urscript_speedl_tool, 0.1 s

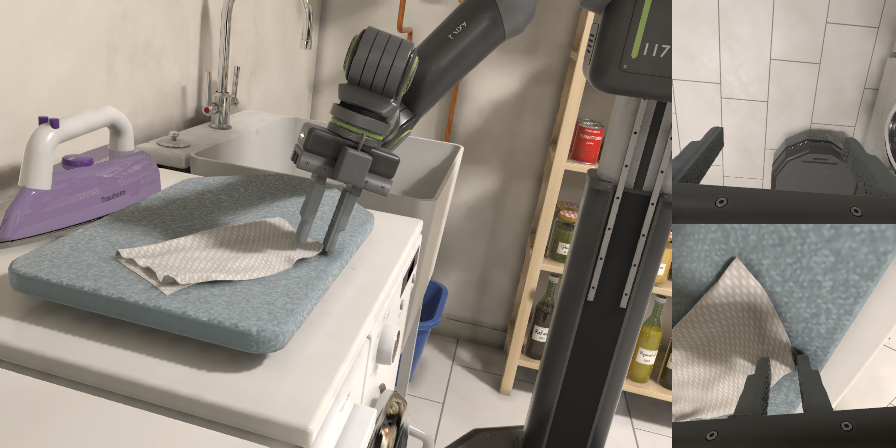R 8 268 709, -24 97 -10, 95 25 19, 24. L 609 252 383, 0 100 0, -96 0 28, 110. Camera 334, 4 33 94, 99 -11 0

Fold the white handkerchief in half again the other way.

speedl(in_tool([-0.005, -0.068, -0.103, -0.16, -0.04, -0.59]), a=5) # right
rq_move(144) # right
speedl(in_tool([0.000, 0.000, 0.000, 0.00, 0.00, 0.00]), a=5) # left
rq_move(0) # left
